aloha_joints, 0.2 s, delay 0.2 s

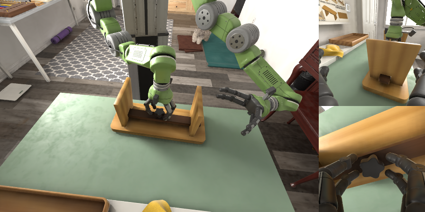R joints -26 -20 72 57 53 -139 27, 442 -25 76, 0 0 -100, 62 79 0, 52, tips 19 -34 147, 18 34 147, -18 34 147, -18 -34 146. L joints 29 41 23 2 146 -158 42, 554 213 170, 0 -100 0, -100 0 0, 126, tips 18 91 135, 18 -91 136, -18 -91 136, -18 91 136. Torso joints 711. Base. Camera 839 -133 572, -65 17 -74, 21 98 4
[0.513, 0.713, 0.405, 0.038, 2.553, -2.766, 0.734, 1.00, 0.018, 0.091, 0.135, 0.018, -0.091, 0.136, -0.018, -0.091, 0.136, -0.018, 0.091, 0.136, -0.446, -0.347, 1.255, 0.992, 0.930, -2.433, 0.476, 0.41, 0.019, -0.034, 0.147, 0.018, 0.034, 0.147, -0.018, 0.034, 0.147, -0.018, -0.034, 0.146, 0.711, 0.000, 0.000, 0.000]

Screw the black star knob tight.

[0.513, 0.714, 0.403, 0.038, 2.553, -2.766, 0.734, 1.00, 0.018, 0.090, 0.136, 0.018, -0.090, 0.136, -0.018, -0.090, 0.136, -0.018, 0.090, 0.136, -0.446, -0.291, 1.130, 1.106, 1.003, -2.530, -0.331, 0.41, 0.019, -0.034, 0.147, 0.018, 0.034, 0.147, -0.018, 0.034, 0.147, -0.018, -0.034, 0.146, 0.711, 0.000, 0.000, 0.000]
